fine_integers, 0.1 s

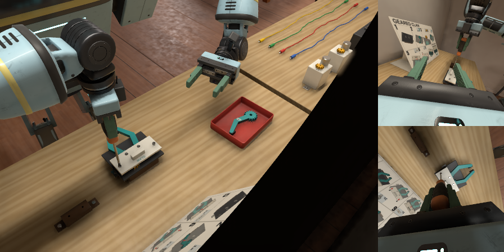R 387 12 205, 0 0 -100, -98 22 0, 29. L 394 271 200, 42 -91 0, -91 -42 0, 66. Base. Camera 838 -115 688, -53 42 -74, 60 80 2
38711,1245,20502,19652,-24476,32,2879,39446,27131,20000,15222,-9694,15209,6599,0,0,0

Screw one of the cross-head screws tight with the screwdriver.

38727,1251,20107,19643,-24487,18,0,39465,27149,19968,15223,-9695,15207,6598,-5,-2,0
